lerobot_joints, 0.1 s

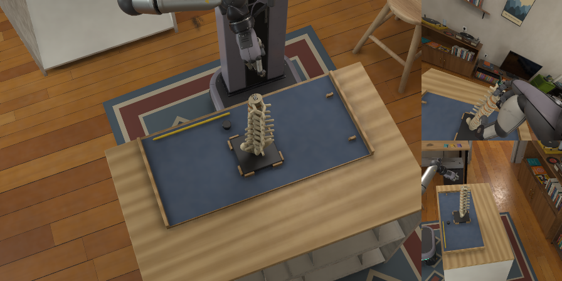R joints 152 76 62 135 -91 -77 86, 409 -160 1185, 15 35 -93, 94 -35 2, 30, tips 13 10 91, 13 69 91, 5 36 62, -8 34 55. Torso joints 805. Base. Camera 1182 -480 2475, -43 8 -90, 33 94 -7
{"j1.pos": 152.5, "j2.pos": 76.0, "j3.pos": 62.0, "j4.pos": 134.6, "j5.pos": -91.0, "j6.pos": -77.1, "j7.pos": 86.4, "grip.pos": 37, "thumb_x.pos": 13.0, "thumb_y.pos": 10.3, "thumb_z.pos": 90.6, "index_x.pos": 13.0, "index_y.pos": 69.1, "index_z.pos": 91.3, "middle_x.pos": 5.3, "middle_y.pos": 36.2, "middle_z.pos": 61.9, "ring_x.pos": -8.2, "ring_y.pos": 33.7, "ring_z.pos": 55.3, "t1.pos": 805.3, "forward.pos": 0.0, "left.pos": 0.0, "turn_left.pos": 0.0}

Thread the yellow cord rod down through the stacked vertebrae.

{"j1.pos": 151.9, "j2.pos": 80.5, "j3.pos": 63.1, "j4.pos": 132.6, "j5.pos": -79.6, "j6.pos": -71.3, "j7.pos": 60.3, "grip.pos": 37, "thumb_x.pos": 13.1, "thumb_y.pos": 10.3, "thumb_z.pos": 90.6, "index_x.pos": 12.7, "index_y.pos": 69.6, "index_z.pos": 91.7, "middle_x.pos": 5.4, "middle_y.pos": 36.3, "middle_z.pos": 61.9, "ring_x.pos": -8.2, "ring_y.pos": 33.8, "ring_z.pos": 55.1, "t1.pos": 805.3, "forward.pos": 0.1, "left.pos": -0.1, "turn_left.pos": 0.0}
